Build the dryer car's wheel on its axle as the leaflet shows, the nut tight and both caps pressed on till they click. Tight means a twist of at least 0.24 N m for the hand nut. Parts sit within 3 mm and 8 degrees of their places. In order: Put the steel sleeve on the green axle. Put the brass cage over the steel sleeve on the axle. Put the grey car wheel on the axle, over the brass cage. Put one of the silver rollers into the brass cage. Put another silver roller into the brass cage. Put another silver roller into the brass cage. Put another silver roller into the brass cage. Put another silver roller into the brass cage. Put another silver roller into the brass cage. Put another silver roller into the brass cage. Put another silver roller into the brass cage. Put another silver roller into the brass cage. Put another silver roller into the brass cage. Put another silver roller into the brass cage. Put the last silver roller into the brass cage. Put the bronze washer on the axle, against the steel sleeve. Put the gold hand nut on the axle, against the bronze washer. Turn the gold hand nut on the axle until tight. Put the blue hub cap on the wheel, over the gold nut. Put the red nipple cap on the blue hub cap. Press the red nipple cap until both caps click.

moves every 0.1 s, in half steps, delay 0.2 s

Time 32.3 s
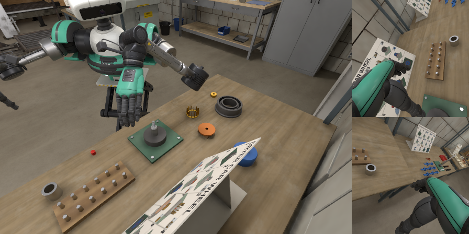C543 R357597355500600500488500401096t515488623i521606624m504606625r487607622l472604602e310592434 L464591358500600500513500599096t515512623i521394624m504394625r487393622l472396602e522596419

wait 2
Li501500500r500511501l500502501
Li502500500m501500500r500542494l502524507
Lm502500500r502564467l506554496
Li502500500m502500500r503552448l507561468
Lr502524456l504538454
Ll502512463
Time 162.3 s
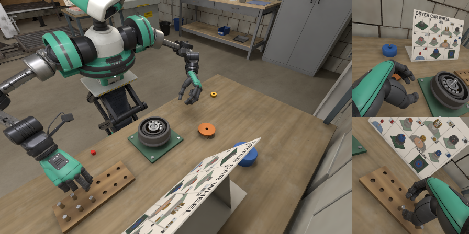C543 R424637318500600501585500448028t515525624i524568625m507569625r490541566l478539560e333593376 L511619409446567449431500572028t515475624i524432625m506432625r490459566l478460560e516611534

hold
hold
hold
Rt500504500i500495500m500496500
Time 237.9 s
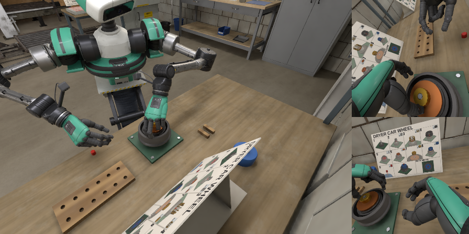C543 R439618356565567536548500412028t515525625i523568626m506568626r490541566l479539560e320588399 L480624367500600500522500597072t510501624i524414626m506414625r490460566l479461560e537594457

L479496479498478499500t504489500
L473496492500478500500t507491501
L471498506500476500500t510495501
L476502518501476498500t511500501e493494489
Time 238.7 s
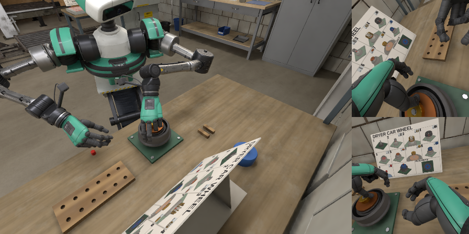C543 R438618355565567536548500412028t515525625i523568626m506568626r490541566l479539560e320588399 L475624367500600499493501600053t521481624i524414626m506414625r490460566l479461560e533593451

L526502525500476500500t495514500
L524502522500482500500t494508500
L516500528t493503500
L503500530t494499500
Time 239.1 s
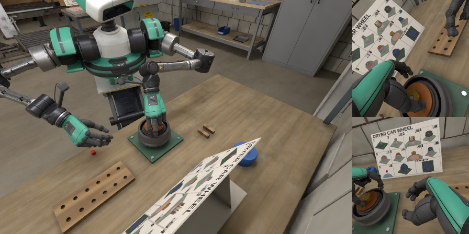C543 R438618356565567536548500412028t515525625i523568626m506568626r490541566l479539560e320588399 L479624372500600499477501597070t520499624i524414626m506414625r490460566l479461560e535593454

L489498528t497495500
L486500519t499494500
L491500510
L497500503
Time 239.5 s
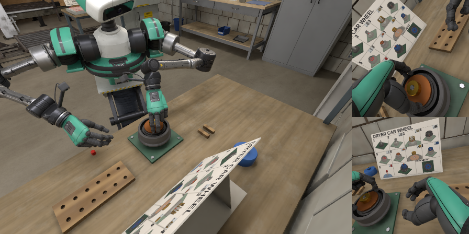C543 R439618356565567536548500412028t515525625i523568626m506568626r490541566l479539560e320588399 L478624377500600499477501597067t515496624i524414626m506414625r490460566l479461560e537594457

hold
hold
L519500491
L537500482
L532500472
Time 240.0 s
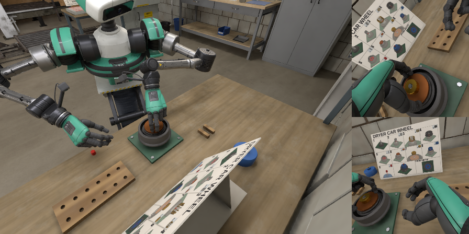C543 R439618356565567536548500412028t515525625i523568626m506568626r490541566l479539560e320588399 L478624377500600499477501597065t515494624i524414626m506414625r490460566l479461560e537594457

L513500466e492492485
L504500468
L509498471500500500500
L511498470t502493500
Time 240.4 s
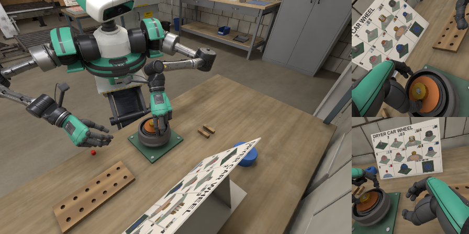C543 R439618356565567536548500412028t515525625i523568626m506568626r490541566l479539560e320588399 L483625372500600500477500597068t514497624i524414626m506414625r490460566l479461560e537593456

L506498466t503490501
L491496468t505489501
L477496472t508490501
L466496483t509493501
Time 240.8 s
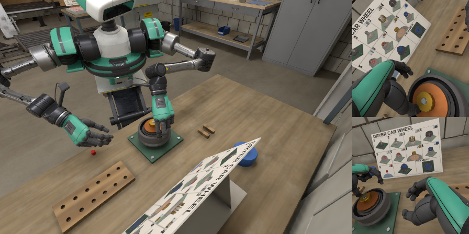C543 R439618356565567536548500412028t515525625i523568626m506568626r490541566l479539560e320588399 L485624366500600500477500597068t509497624i524414626m506414625r490460566l479461560e535593453

L462500494t510498501
L464502508t509503500
L473504519t507507500
L483504528t503509500
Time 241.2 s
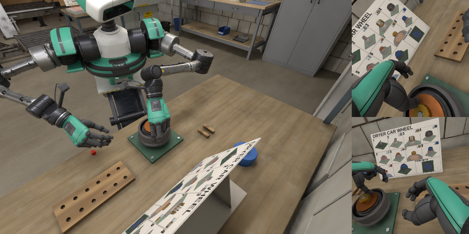C543 R438618355565567536548500412028t515525625i523568626m506568626r490541566l479539560e320588399 L479624363500600500477500597056t518484625i524414626m506414625r490460566l479461560e532593449

L490502531t500510500
L487500529t497509500
L483500528t494508500
L487498529t494503500
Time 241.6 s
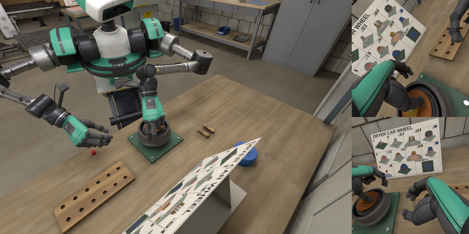C543 R438618356565567536548500412028t515525625i523568626m506568626r490541566l479539560e320588399 L476624368500600500477500597062t522491625i524414626m506414625r490460566l479461560e532594450

L499500531t496499500e512494514
L515498532t498497500
L526498531
L521498521
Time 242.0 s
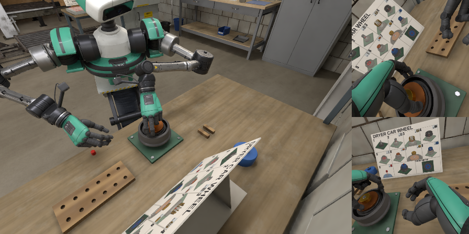C543 R438618356565567536548500412028t515525625i523568626m506568626r490541566l479539560e320588399 L474625374500600500477500597067t516495625i524414626m506414625r490460566l479461560e535593453

L510500509t499499500
hold
hold
hold
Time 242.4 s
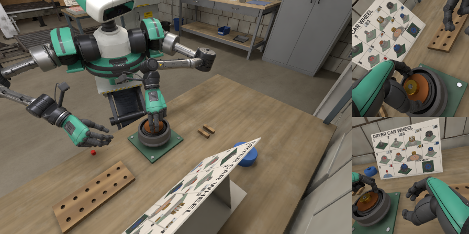C543 R439618356565567536548500412028t515525625i523568626m506568626r490541566l479539560e320588399 L478624377500600499477501597065t515493625i524414626m506414625r490460566l479461560e537593456

hold
L519500491
L536500480
L530498470
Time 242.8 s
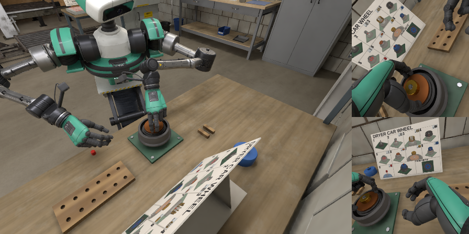C543 R438618356565567536548500412028t515525625i523568626m506568626r490541566l479539560e320588399 L478624377500600500477500597065t515493625i524414626m506414625r490460566l479461560e537593456

L513498466
L508498467
L511500470
L508498467t503493501
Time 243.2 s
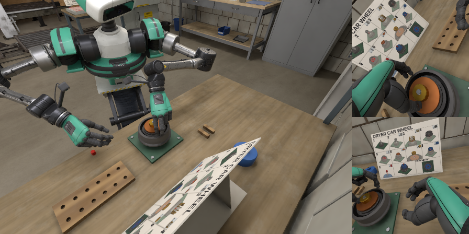C543 R439618356565567536548500412028t515525625i523568626m506568626r490541566l479539560e320588399 L483624371500600500477500597071t513499624i524414626m506414625r490460566l479461560e536593455

L498498466t505490501
L480496469t507489501
L467496477t510489501
L458500493t512494501
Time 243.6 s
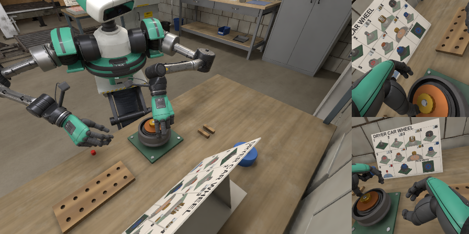C543 R439618356565567536548500412028t515525625i523568626m506568626r490541566l479539560e320588399 L485624366500600500477500597068t508497624i524414626m506414625r490460566l479461560e534593452

L459502510t513500501
L469504524t511506500e499498497
L478506531t506509500e503494503
L480504529t501511500e501498503
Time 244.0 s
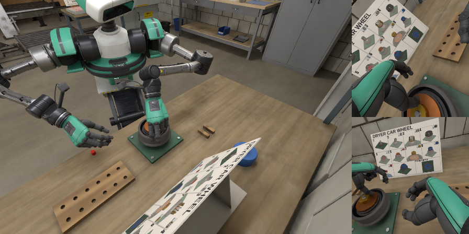C543 R438618355565567536548500412028t515525625i523568626m506568626r490541566l479539560e320588399 L477624365500600500477500597054t521482624i524414626m506414625r490460566l479461560e532593449

L477502526t497511500
L483498526t494504500
L498498533t494501500
L520498538t495499500
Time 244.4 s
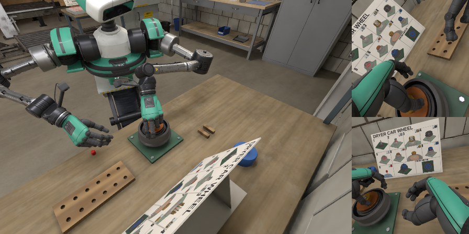C543 R439618356565567536548500412028t515525625i523568626m506568626r490541566l479539560e320588399 L474625370500600500477500597065t520494624i524414626m506414625r490460566l479461560e532593450

L532498539
L525498527
hold
hold
